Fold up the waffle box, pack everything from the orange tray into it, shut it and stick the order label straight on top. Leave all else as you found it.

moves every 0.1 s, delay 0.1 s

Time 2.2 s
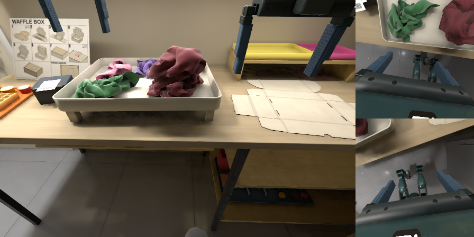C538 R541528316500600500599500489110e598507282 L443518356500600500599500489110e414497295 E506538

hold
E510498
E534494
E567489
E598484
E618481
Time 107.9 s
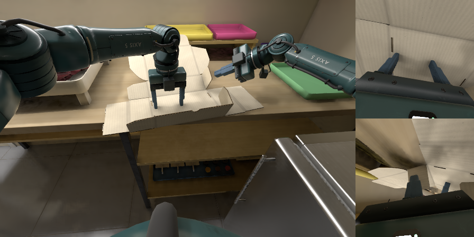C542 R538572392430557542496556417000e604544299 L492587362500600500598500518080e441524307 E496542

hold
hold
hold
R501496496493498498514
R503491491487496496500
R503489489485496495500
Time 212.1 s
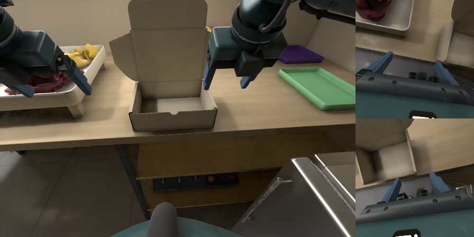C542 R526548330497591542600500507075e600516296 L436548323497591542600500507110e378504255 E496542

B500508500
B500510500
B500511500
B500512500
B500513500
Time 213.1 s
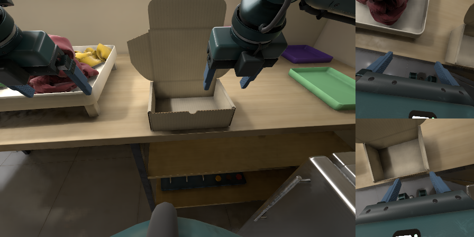C542 R526548330497591542600500507075e599516296 L436548323497591542600500507110e377504255 E496542

B500521500
B500522500
B500523500
B500524500
B500525500
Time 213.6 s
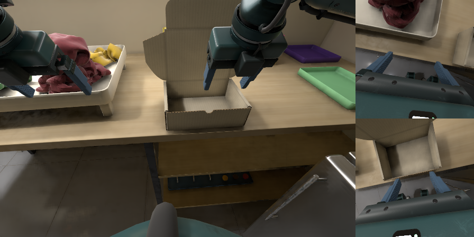C542 R526548330497591542600500507075e599516296 L436548323497591542600500507110e376504255 E496542

B500526500
B500527500
B500528500
B500529500
B500530500
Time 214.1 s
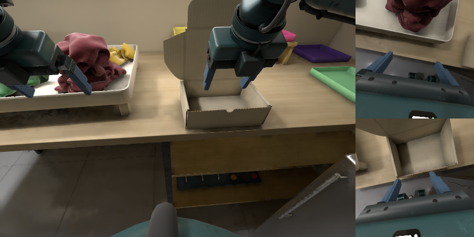C542 R526548330497591542600500507075e600516296 L436548323497591542600500507110e378504255 E496542

B500531500
B500532500
B500533500
B500533500
B500534500
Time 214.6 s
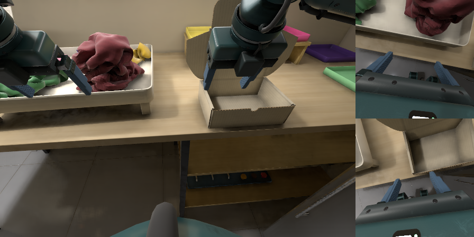C542 R526548330497591542600500507075e599516296 L436548323497591542600500507110e376504255 E496542

B500535500
B500535500
B500536500
B500537500
B500538500
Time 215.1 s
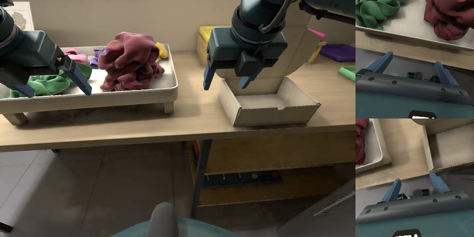C542 R526548330497591542600500507075e598516296 L436548323497591542600500507110e376504255 E496542

B500538500
B500538500
B500539500
B500540500
B500539500
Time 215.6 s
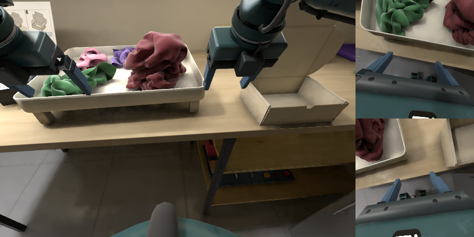C542 R526548330497591542600500507075e600516296 L436548323497591542600500507110e378504255 E496542

B500539500
B500540500
B500541500
B500541500
B500541500
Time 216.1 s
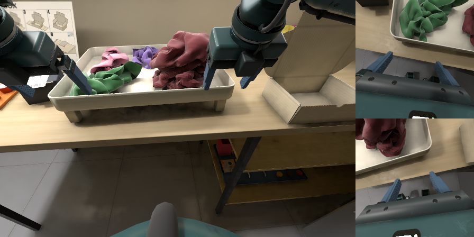C542 R526548330497591542600500507075e598516296 L436548323497591542600500507110e376504255 E496542

B500541500
B500541500
B500541500
B500541500
B500541500
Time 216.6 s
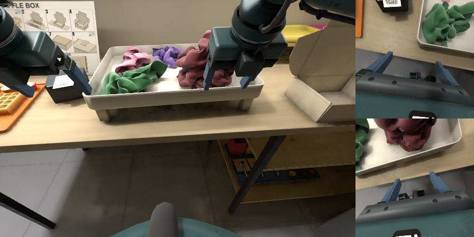C542 R526548330497591542600500507075e598516296 L436548323497591542600500507110e376504255 E496542

B500541500
B500540500
B500540500
B500540500
B501540500
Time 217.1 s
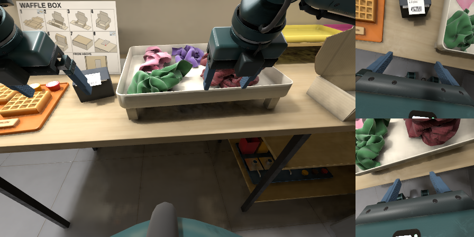C542 R526548330497591542600500507075e598516296 L436548323497591542600500507110e376504255 E496542

B501540500
B500539500
B499539500
B500538500
B500538500
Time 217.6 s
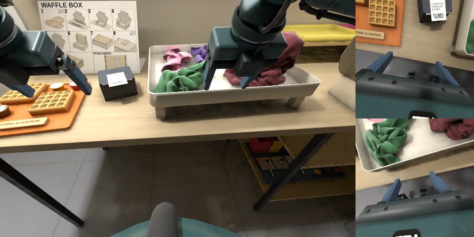C542 R526548330497591542600500507075e598516296 L436548323497591542600500507110e376504255 E496542

B500537500
B500537499
B500536500
B500536500
B500535500
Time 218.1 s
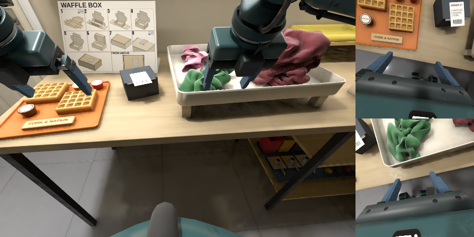C542 R526548330497591542600500507075e598516296 L436548323497591542600500507110e376504255 E496542

B500534500
B500533500
B500533500
B500533500
B500531500
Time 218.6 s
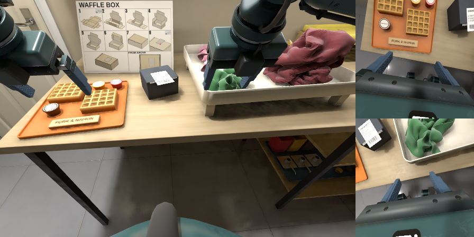C542 R526548330497591542600500507075e598516296 L436548323497591542600500507110e376504255 E496542

B500530500
B500529500
B500529500
B500528500
B500527500
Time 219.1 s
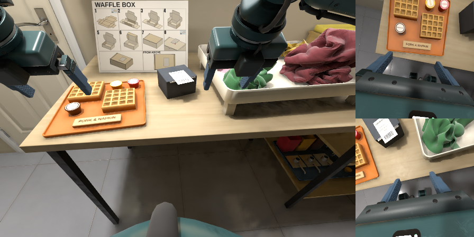C542 R526548330497591542600500507075e599516296 L436548323497591542600500507110e376504255 E496542

B500525500
B500524500
B500523500
B500522500
B500521500
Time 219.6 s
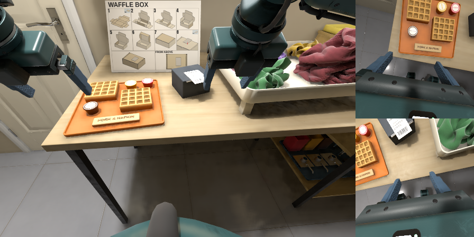C542 R526548330497591542600500507075e599516296 L436548323497591542600500507110e377504255 E496542

B500520500
B500519500
B500518500
B500516500
B500515500
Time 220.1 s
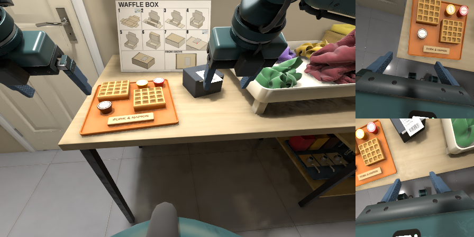C542 R526548330497591542600500507075e600516296 L436548323497591542600500507110e377504255 E496542

B500514500
B500513500
B500511500
B500510500
B500509500
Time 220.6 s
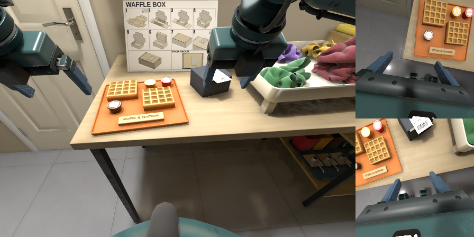C542 R526548330497591542600500507075e600516296 L436548323497591542600500507110e378504255 E496542

B500508500
B500506500
B500505500
B500503500
B500502500
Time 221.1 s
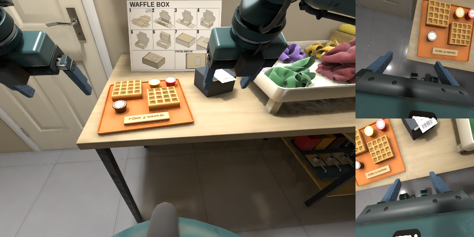C542 R526548330497591542600500507075e600516296 L436548323497591542600500507110e378504255 E496542

hold
hold
hold
R492502515500499500497 L506504517499499500500
R483504530500498500505 L511508534498497500500
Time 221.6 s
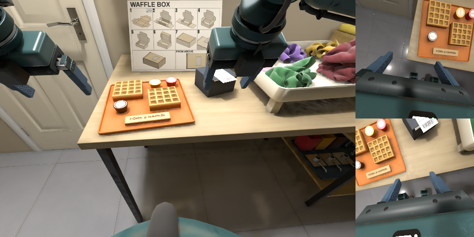C542 R525548332497591542600500507072e599516298 L437549326497591542600500507110e379504258 E496542

R479506537499497500500 L513511542497497500500
R479506535500497500497 L513510540497497499500e525492532
R480505533500497500500 L513509539497497499500
R481505534500497501497 L513510539498497500500
R481505535500497501500 L513510540498497500500
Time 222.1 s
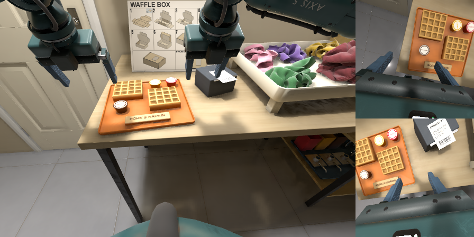C542 R514551351495591540599500512064e586518305 L444555348495593536599500513110e394500275 E496542

R480505535501497500500 L513510539498497500500
R479505535501497500500 L511513534498498500500
R480505534500497500497 L508516527499499499500
R484508530 L506517524500499499500
R488514525501499500500 L505518523500499500500e517509516
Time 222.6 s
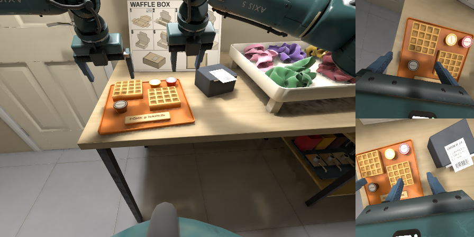C542 R504555369493592540599500517061e571521311 L450562365494595532599500517110e406505289 E496542

R491517522501499501500 L505518523500499500500
R490517522501499501500 L506518524499499500500
R490517521 L505518524
R491517521500499500503 L505517522
R491517522 L503510513500499500500
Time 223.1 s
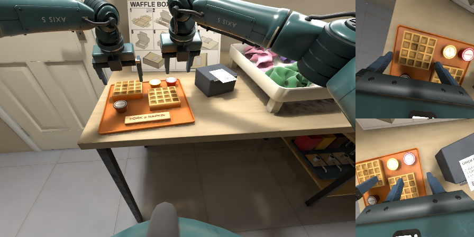C542 R499564381492592540598500519064e562526314 L453572378494595530598501518110e416513298 E496542

R491516521501500500494 L502503504
R490516521501500500500
R491515520
R495510512
R498503504
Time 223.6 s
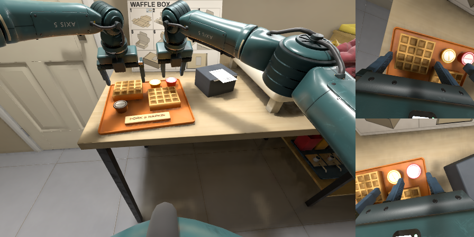C542 R495572391492591540598500519058e550531314 L453573379493595530598501519110e417513299 E496542

hold
hold
hold
R500505502 L499507502
R498509504 L498514504
R497512505 L499516504
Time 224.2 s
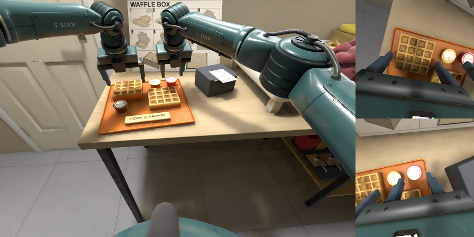C542 R494573392492591540598500519058e549531315 L453574379494595530598501519110e417514299 E496542

R497511504 L500511503
R499512504 L500509501
R499513505 L499508501
R499514506 L499509501
R499512505 L500508502
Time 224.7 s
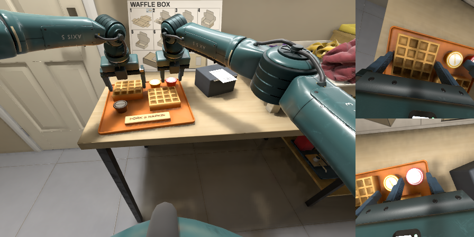C542 R493579394492591540598500519058e545535315 L453580381493595530598501519110e418517300 E496542

R500507503 L500505501
hold
hold
R500500500500500500485 L500500500500500500490
hold
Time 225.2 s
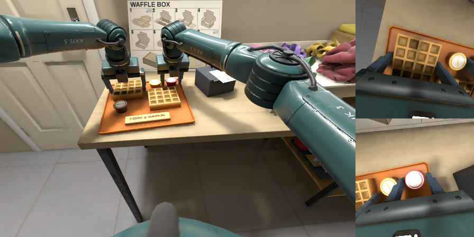C542 R493583396492591540598500519058e543537314 L453583381493595530598501519110e418519301 E496542

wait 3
L500500500500500500494
R500500500500500500497
hold
hold
R500496500 L500496500
R499490500 L500490500
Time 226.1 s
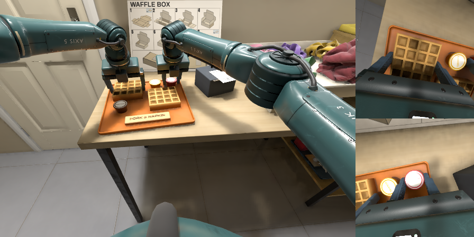C542 R493583396492591540598500519046e544537314 L453582381493595530598501519105e418519301 E496542

R500481497 L500482498
R501476494 L500476495
R501474493 L501474493
R501475492 L501475490e496484492
R506479485 L499480480500501500500
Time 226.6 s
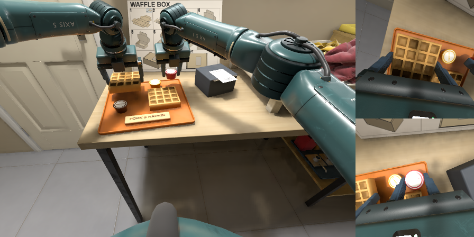C542 R493571393492591540598500519046e545531314 L453571379494595530598501519105e417514299 E496542

R512482477 L498484468500502500500
R516484474 L498486462500503500500
R516484473 L499486462499503500500e478484478
R515485473 L499486463499502500500
R515484473 L499486463499502500500
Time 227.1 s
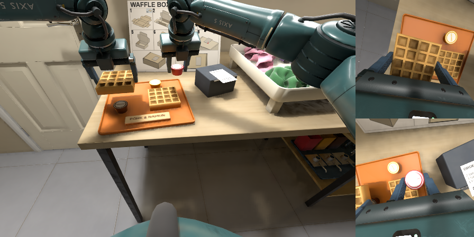C542 R501561379492591541598500519046e565524313 L452562359495595531599501515105e404503286 E496542

R515484473 L498487463499502499500
R515485473 L498487463500502500500e482490477
R518490471499501500500 L498486462500502500500
R522494468499502500500 L498486462499502500500
R524495467500503500500 L498487463499503500500
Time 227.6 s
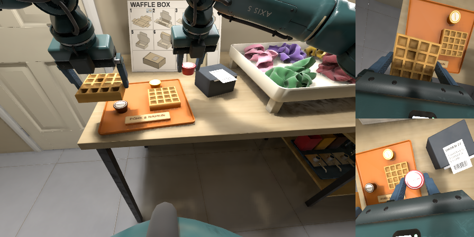C542 R510554363492591541598500518046e580521309 L451555338496595531599500511105e394499274 E496542

R525495468500503500500 L499487464e487494477
R525495468499503500500 L498486463499502500500
R525495468499503500500 L498488465499502500500
R524495468499503500500e527496483 L499493478
R525495468499503499500 L500498493500501500500
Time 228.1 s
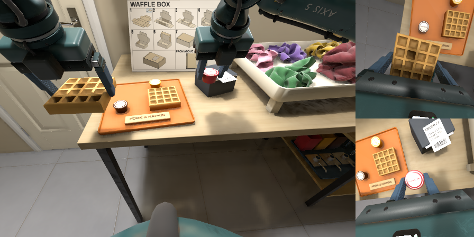C542 R524551346495591541599500512046e596519300 L450548321498595531600500507105e387497264 E496542

R526495468499503499500
R525495468500503500500
R524495467500503500500
R522495469499502500500
R514497481
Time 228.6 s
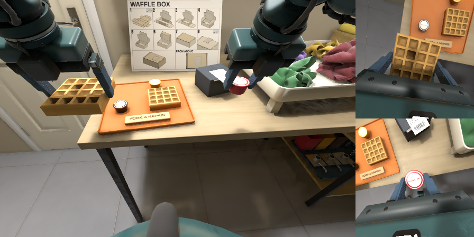C542 R537548328497591542600500507046e609519290 L450548321498595531600500506105e387497264 E496542

R505499494499501500500
hold
hold
hold
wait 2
B500498500
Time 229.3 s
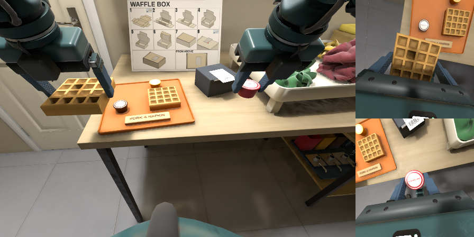C542 R538548326497591541600500506046e610520289 L450548321498595531600500506105e387497264 E496542

B500496500
B500495500
B500494500
B500492500
B500491500
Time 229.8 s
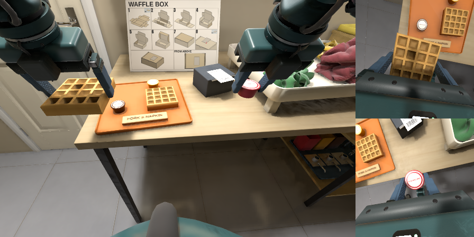C542 R538548326497591541600500506046e610520289 L450548321498595531600500506105e387497264 E496542

B500489500
B500488500
B500487500
B500486500
B500484500
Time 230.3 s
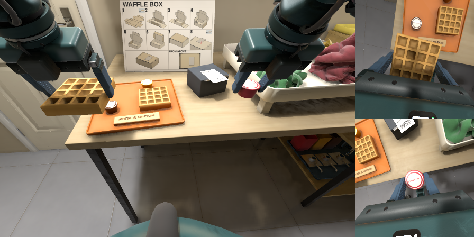C542 R538548326497591541600500506046e610520289 L450548321498595531600500506105e387497264 E496542

B500482500
B500481500
B500480500
B500479500
B500478500
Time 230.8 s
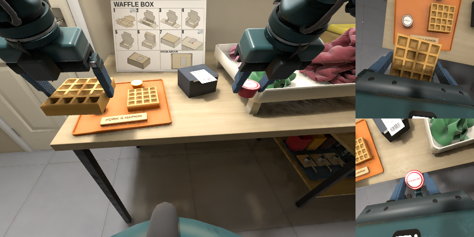C542 R538548326497591541600500506046e610520289 L450548321498595531600500506105e387497264 E496542

B500477500
B500475500
B500474500
B500473500
B500473500
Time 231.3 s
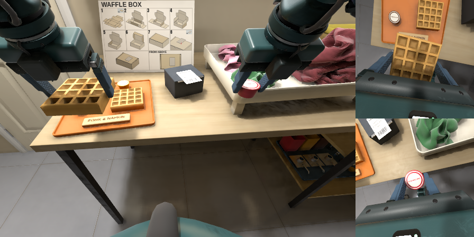C542 R538548326497591541600500506046e610520289 L450548321498595531600500506105e387497264 E496542

B500471500
B500470500
B500469499
B500468499
B500467500
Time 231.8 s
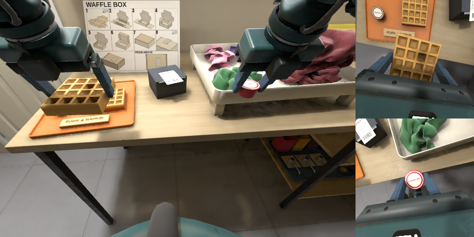C542 R538548326497591541600500506046e610520289 L450548321498595531600500506105e387497264 E496542

B500467500
B500466500
B500465500
B499464500
B499464500
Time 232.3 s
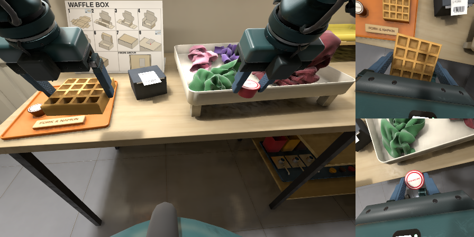C542 R538548326497591541600500506046e608520289 L450548321498595531600500506105e385497263 E496542

B500463500
B500462500
B500462500
B500461500
B500461500
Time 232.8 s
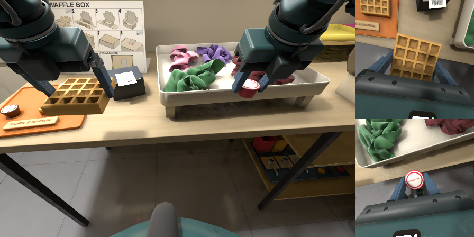C542 R538548326497591541600500506046e610520289 L450548321498595531600500506105e387497264 E496542

B500461500
B500460500
B500460500
B500460500
B500459500
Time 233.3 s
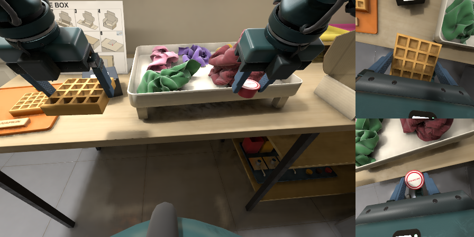C542 R538548326497591541600500506046e610520289 L450548321498595531600500506105e387497264 E496542

B500459500
B500459499
B500459499
B500459500
B500459500
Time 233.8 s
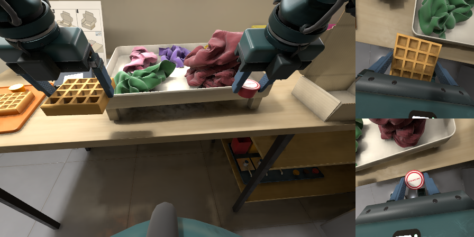C542 R538548326497591541600500506046e608520289 L450548321498595531600500506105e385497263 E496542

B500459500
B500460500
B500460500
B500460500
B500460500
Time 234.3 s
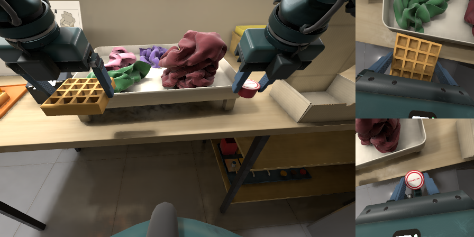C542 R538548326497591541600500506046e610520289 L450548321498595531600500506105e387497264 E496542

B500460500
B500461500
B500461500
B500462500
B500462500
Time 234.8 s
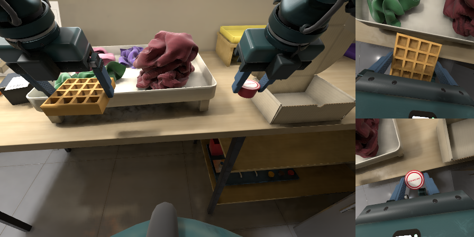C542 R538548326497591541600500506046e610520289 L450548321498595531600500506105e387497264 E496542

B500463500
B500464500
B499465500
B499465500
B500466500
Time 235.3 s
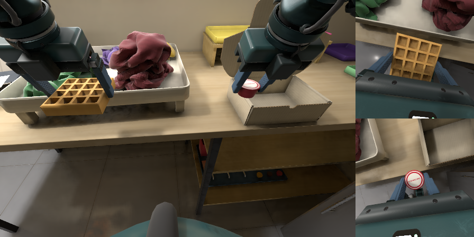C542 R538548326497591541600500506046e610520289 L450548321498595531600500506105e387497264 E496542

B500466500
B500468499
B500468500
B500469500
B500470500
